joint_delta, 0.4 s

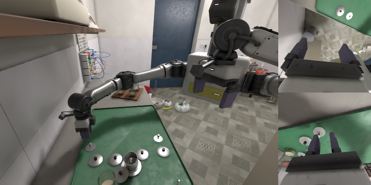R joints 80 35 -75 51 -102 91 -122, 683 -370 876, 0 1 -100, -69 -72 -1, 30. L joints 110 25 -80 96 111 -106 45, 475 73 1153, 0 0 -100, -51 -86 0, 94. Torso joints 241. Base. Camera 900 118 1329, -71 -56 -43, -63 78 2

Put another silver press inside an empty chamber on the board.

R500500500500499499500500 L500500500500500499499500 B500500523
